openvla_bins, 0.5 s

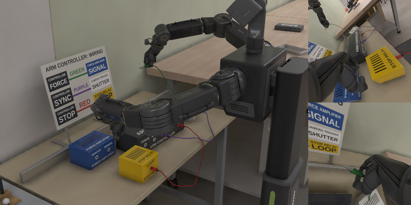R -29 -173 1975, -8 98 16, -45 -17 88, 3, tips 16 28 89, 16 48 91, 6 38 52, -9 36 47, -18 35 43. L -136 141 1558, 1 92 39, -34 37 -87, 15, tips 14 -20 90, 14 -58 91, 5 -37 62, -8 -34 55, -18 -33 50. Base. Camera 1736, -1 -92 -39

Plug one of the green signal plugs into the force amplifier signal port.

128 127 128 128 129 129 0 127 121 132 126 134 132 128 128 128 128 128 128 128 128 128 128 128 128 128 128 128 46 128 128 128 128 128 128 128 128 128 128 128 128 128 128 128 128 128 128
